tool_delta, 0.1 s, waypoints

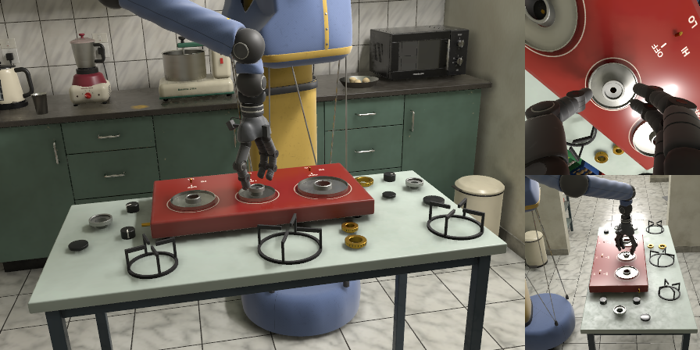R -42 516 1393, 0 100 0, 58 0 81, 66, tips 0 -46 177, 15 44 179, -15 43 179. Base. Camera 632, -2 34 94, 100 5 0

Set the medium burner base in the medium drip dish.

R501500495499500499495t500502500i500498499m500498500 B500500500
